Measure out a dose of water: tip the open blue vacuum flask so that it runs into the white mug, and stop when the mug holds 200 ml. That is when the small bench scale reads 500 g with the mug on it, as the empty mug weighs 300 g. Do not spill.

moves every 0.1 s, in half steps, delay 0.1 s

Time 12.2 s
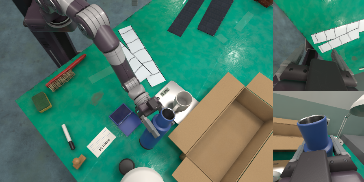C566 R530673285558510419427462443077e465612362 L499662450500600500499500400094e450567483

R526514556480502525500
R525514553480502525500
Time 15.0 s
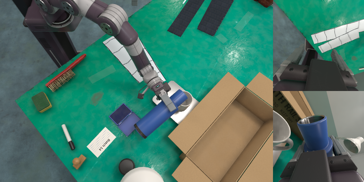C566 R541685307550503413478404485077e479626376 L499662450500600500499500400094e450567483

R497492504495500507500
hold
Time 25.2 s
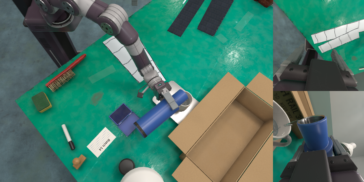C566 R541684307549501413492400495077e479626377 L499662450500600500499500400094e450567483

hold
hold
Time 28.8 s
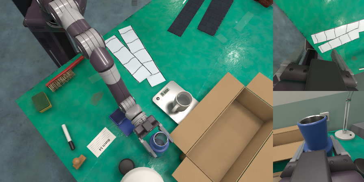C566 R528683268563510423423498436077e460630353 L499662449500600500499500400094e450567483

R504502503
R501502502
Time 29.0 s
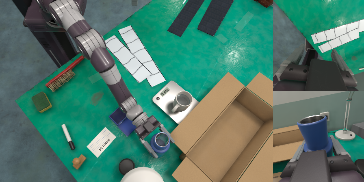C566 R529683268563510423423498436077e460631353 L499662450500600500499500400094e450567483

hold
hold
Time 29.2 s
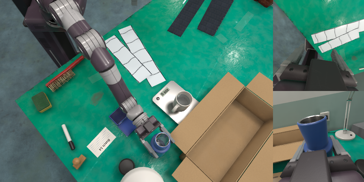C566 R529683267563510423423498436077e460632353 L499662450500600500499500400094e450567483

hold
hold
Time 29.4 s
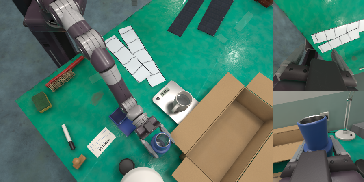C566 R529683267563510423423498436077e460632353 L499662450500600500499500400094e450567483

hold
hold
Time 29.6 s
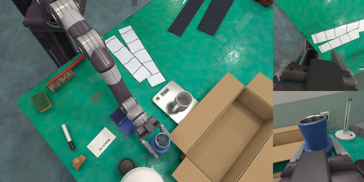C566 R529683267563510423423498436077e460632353 L499662450500600500499500400094e450567483

R497504504503500494517
hold
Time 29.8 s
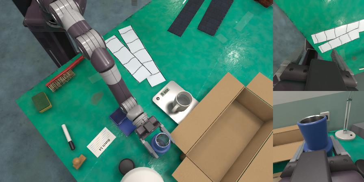C566 R529683267563510423423498436077e460632353 L499662450500600500499500400094e450567483

R497504504501500497500
hold
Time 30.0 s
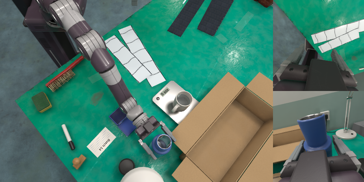C566 R529684267563510423423500436094e460632353 L499662450500600500499500400094e450567483

R496496505
R486496517
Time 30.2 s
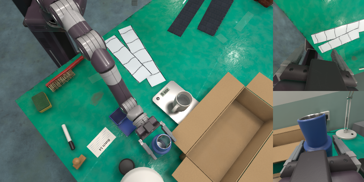C566 R529684268563510423423500436094e460633353 L499662450500600500499500400094e450567483

R474496531
R462494546
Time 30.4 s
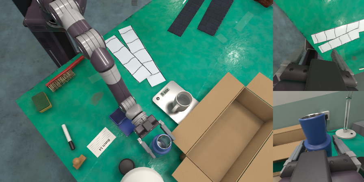C566 R528684270563510423423500436094e460631353 L499662450500600500499500400094e450567483

R450490558
R445484562
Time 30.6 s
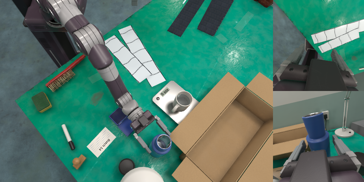C566 R523684275563510423423500436094e459626354 L499662450500600500499500400094e450567483

R444482560
R454482553
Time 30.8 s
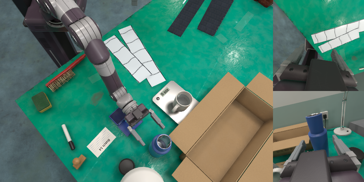C566 R517682282563510423423500436094e458619355 L499662450500600500499500400094e450567483

R466484542e496466505 Le502504499
R475486530
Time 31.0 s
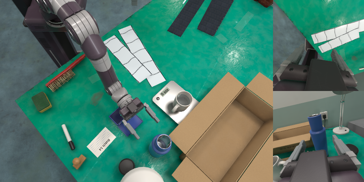C566 R513680287563510423423500436094e457614356 L499662450500600500499500400094e450567483

R482488521
R491490512
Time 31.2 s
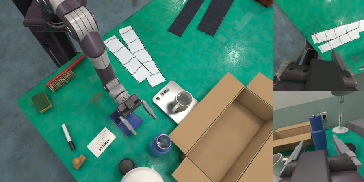C566 R511680290563510423423500436094e456611357 L499662450500600500499500400094e450568483

hold
hold
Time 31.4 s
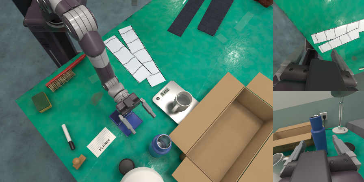C566 R510679291563510423423500436094e456610357 L499662450500600500499500400094e450568483

hold
hold
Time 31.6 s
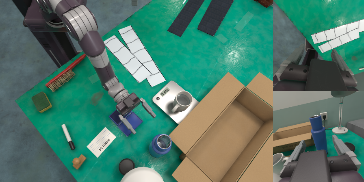C566 R510679291563510423423500436094e456610357 L499662450500600500499500400094e450568483

hold
R498498501
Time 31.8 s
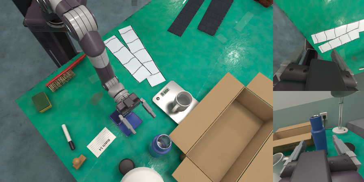C566 R510679291563510423423500436094e456610357 L499662450500600500499500400094e450568483

hold
hold
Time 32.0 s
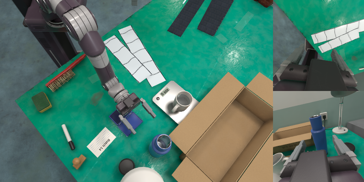C566 R510679291563510423423500436094e456610357 L499662450500600500499500400094e450568483

hold
hold
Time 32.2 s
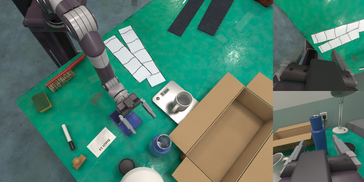C566 R510679290563510423423500436094e456610357 L499662450500600500499500400094e450568483

hold
hold
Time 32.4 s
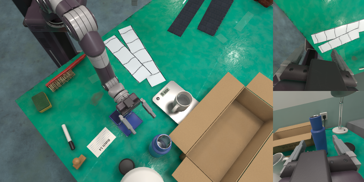C566 R510679290563510423423500436094e456610357 L499662450500600500499500400094e450568483

hold
hold
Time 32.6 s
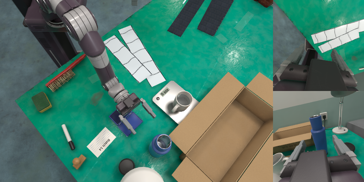C566 R510679290563510423423500436094e456610357 L499662450500600500499500400094e450568483

hold
hold
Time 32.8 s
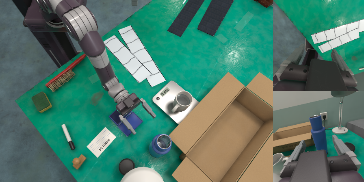C566 R510679290563510423423500436094e456610357 L499662450500600500499500400094e450568483

hold
hold
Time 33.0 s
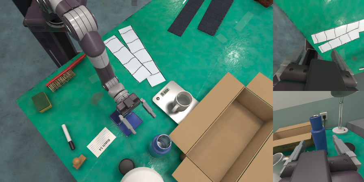C566 R510679290563510423423500436094e456610357 L499662450500600500499500400094e450568483

hold
hold
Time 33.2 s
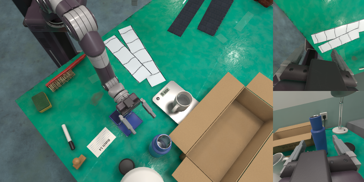C566 R510679290563510423423500436094e456610357 L499662450500600500499500400094e450568483

hold
hold
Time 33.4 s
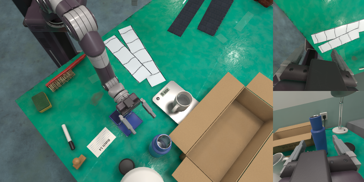C566 R510679290563510423423500436094e456610357 L499662450500600500499500400094e450568483

done
